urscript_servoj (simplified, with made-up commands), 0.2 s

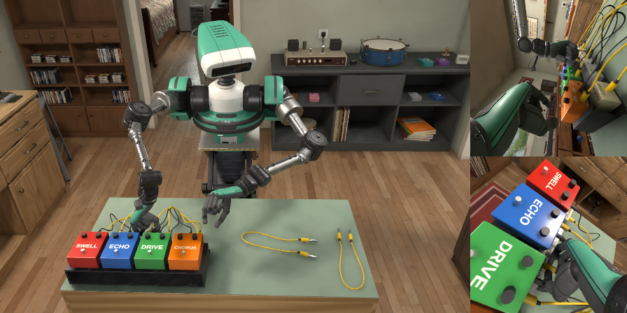R joints 108 24 -122 56 102 -79 122, 642 -222 76, 8 41 -91, -3 -91 -41, 2, tips 16 34 106, 19 56 107, 6 45 62, -10 43 56, -22 42 51. L joints 72 32 -66 81 88 -24 -62, 673 -7 169, 72 -27 -64, -3 91 -42, 12, tips 16 -28 125, 15 -67 126, 6 -43 74, -10 -40 66, -21 -39 59. Torso joints 262. Base. Camera 1598 144 992, -85 -6 -53, -6 100 -3
right: servoj([1.8905, 0.4200, -2.1221, 0.9732, 1.7754, -1.3752, 2.1348])
right: rq_move(250)
right: set_thumb([0.016, 0.034, 0.106])
right: set_index([0.019, 0.056, 0.107])
right: set_middle([0.006, 0.045, 0.062])
right: set_ring([-0.010, 0.043, 0.056])
right: set_little([-0.022, 0.042, 0.051])
left: servoj([1.2633, 0.5500, -1.1468, 1.4121, 1.5434, -0.4156, -1.0888])
left: rq_move(223)
left: set_thumb([0.016, -0.028, 0.125])
left: set_index([0.015, -0.067, 0.126])
left: set_middle([0.006, -0.043, 0.074])
left: set_ring([-0.010, -0.040, 0.066])
left: set_little([-0.021, -0.039, 0.059])
set_torso([0.262])
set_base([0.000, 0.000, 0.0000])

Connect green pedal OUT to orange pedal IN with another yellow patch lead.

right: servoj([1.8500, 0.3598, -2.1040, 0.8347, 1.7862, -1.3901, 2.0673])
right: rq_move(255)
right: set_thumb([0.019, 0.047, 0.099])
right: set_index([0.022, 0.041, 0.097])
right: set_middle([0.007, 0.045, 0.062])
right: set_ring([-0.011, 0.042, 0.057])
right: set_little([-0.022, 0.042, 0.050])
left: servoj([1.2615, 0.5431, -1.1433, 1.3988, 1.5565, -0.4186, -1.1062])
left: rq_move(224)
left: set_index([0.015, -0.066, 0.125])
left: set_middle([0.006, -0.044, 0.074])
